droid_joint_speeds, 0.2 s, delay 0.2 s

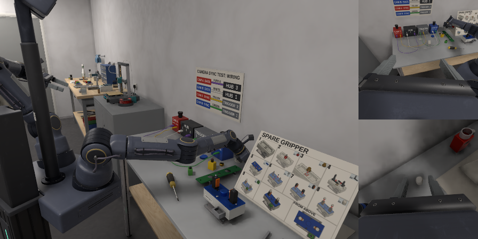R joints 43 84 76 34 46 -54 61, 706 -611 903, 42 -59 -69, -82 -58 0, 49. L joints 25 -31 -29 112 38 86 77, 251 340 1284, 69 -58 -43, -66 -75 -5, 110. Torso joints 589. Base. Camera -412 -908 1497, 78 55 -30, 58 -81 0

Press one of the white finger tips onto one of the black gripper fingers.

[-0.07, 0.06, 0.00, -0.20, 0.02, 0.11, -0.07, 0.67, 0.00, 0.00, 0.00, 0.00, 0.00, 0.00, 0.00, 0.00, 0.000, 0.000, 0.000, 0.00]
